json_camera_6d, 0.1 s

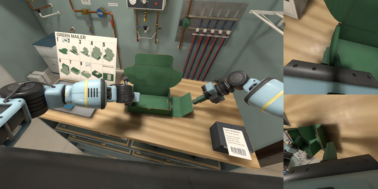R 290 39 631, -60 47 64, 79 47 39, 0. L -58 22 688, 7 11 99, 99 9 -8, 9. Base. Head 6 49. Camera 1414, 0 -66 -75
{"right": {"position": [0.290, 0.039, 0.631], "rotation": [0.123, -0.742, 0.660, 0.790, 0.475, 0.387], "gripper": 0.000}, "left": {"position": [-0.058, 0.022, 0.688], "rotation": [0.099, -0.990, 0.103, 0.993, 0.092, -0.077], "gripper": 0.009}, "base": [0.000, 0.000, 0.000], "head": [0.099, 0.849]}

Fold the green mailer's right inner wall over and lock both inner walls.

{"right": {"position": [0.274, 0.050, 0.649], "rotation": [0.130, -0.742, 0.658, 0.781, 0.485, 0.393], "gripper": 0.000}, "left": {"position": [-0.059, 0.027, 0.696], "rotation": [0.096, -0.993, 0.075, 0.994, 0.091, -0.063], "gripper": 0.005}, "base": [0.000, 0.000, 0.000], "head": [0.099, 0.849]}
